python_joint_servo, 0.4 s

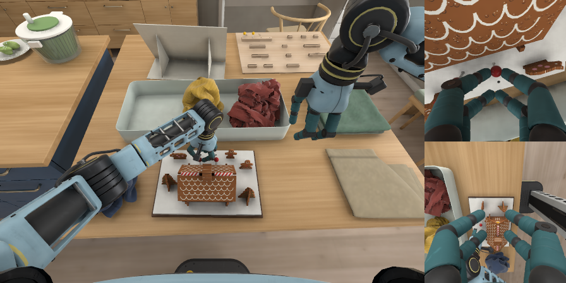R joints 89 58 -73 120 -82 104 63, 399 -202 351, 0 1 -100, -100 0 0, 28, tips 19 -22 131, 19 22 131, -19 22 131, -19 -22 131. L joints 48 5 -63 66 37 -93 -55, 501 38 66, 3 11 -99, 27 96 12, 12, tips 18 15 131, 19 -13 131, -19 -8 128, -19 7 128. Torso joints 838. Base. Head 0 55. Camera 126 -1 687, 57 0 -82, 0 -100 0
right.servo_j([1.554, 1.005, -1.266, 2.097, -1.425, 1.819, 1.106])
right.gripper.move(0.028)
right.move_thumb(0.019, -0.022, 0.131)
right.move_index(0.019, 0.022, 0.131)
right.move_middle(-0.019, 0.022, 0.131)
right.move_ring(-0.019, -0.022, 0.131)
left.servo_j([0.833, 0.088, -1.093, 1.149, 0.653, -1.623, -0.966])
left.gripper.move(0.012)
left.move_thumb(0.018, 0.015, 0.131)
left.move_index(0.019, -0.013, 0.131)
left.move_middle(-0.019, -0.008, 0.128)
left.move_ring(-0.019, 0.007, 0.128)
torso.move(0.838)
base.move(0.000, 0.000, 0.000)
head.move(0.001, 0.961)

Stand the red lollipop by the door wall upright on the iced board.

right.move_thumb(0.019, -0.023, 0.131)
right.move_index(0.019, 0.023, 0.131)
right.move_middle(-0.019, 0.021, 0.130)
left.servo_j([0.833, 0.087, -1.093, 1.147, 0.653, -1.622, -0.966])
left.move_thumb(0.018, 0.016, 0.131)
left.move_index(0.019, -0.014, 0.131)
left.move_middle(-0.019, -0.009, 0.128)
left.move_ring(-0.019, 0.008, 0.128)
